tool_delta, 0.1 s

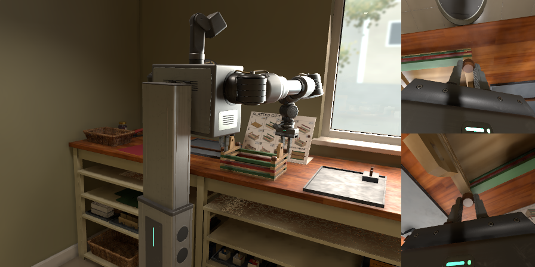R 463 393 1620, 0 100 0, -69 0 72, 26. L 133 391 1617, 0 100 0, -62 0 78, 26. Base. Camera 515, 1 19 98, 100 -3 0

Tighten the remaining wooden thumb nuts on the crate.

R500499500500500501474 L500499500500500501474 B500500500
